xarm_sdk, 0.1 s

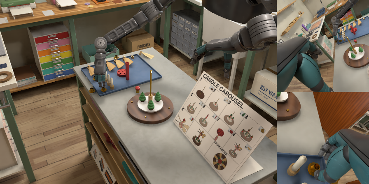R 568 -316 59, 2 4 -100, 50 87 4, 34, tips 15 22 124, 24 71 125, 6 71 125, -10 40 66. L 400 344 461, 7 -16 -98, -40 90 -18, 96, tips 15 12 123, 21 -106 124, 4 -106 125, -13 -107 122. Base. Camera 1013 968 956, -38 -72 -58, -88 47 -1
right.set_servo_cartesian([568.1, -315.7, 58.8, 177.4, -0.1, 150.0])
right.set_gripper_position(301)
right.move_thumb(15.1, 22.2, 124.1)
right.move_index(24.0, 71.2, 125.2)
right.move_middle(6.1, 71.0, 125.2)
right.move_ring(-9.9, 40.5, 65.8)
left.set_servo_cartesian([400.2, 344.0, 460.7, -169.9, 0.2, -156.1])
left.set_gripper_position(850)
left.move_thumb(15.1, 12.0, 123.1)
left.move_index(21.1, -105.7, 124.2)
left.move_middle(4.0, -106.2, 125.3)
left.move_ring(-12.5, -106.9, 121.5)
base.move(0.0, 0.0, 0.0)

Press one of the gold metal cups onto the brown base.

right.set_servo_cartesian([568.2, -315.5, 58.5, 177.6, 0.0, 150.0])
right.set_gripper_position(303)
right.move_thumb(14.8, 21.9, 124.1)
right.move_index(23.2, 71.1, 125.2)
right.move_middle(6.0, 71.0, 125.2)
right.move_ring(-9.9, 40.5, 65.9)
left.set_servo_cartesian([400.2, 343.8, 460.7, -169.9, 0.2, -156.1])
base.move(-0.2, 0.0, 0.0)
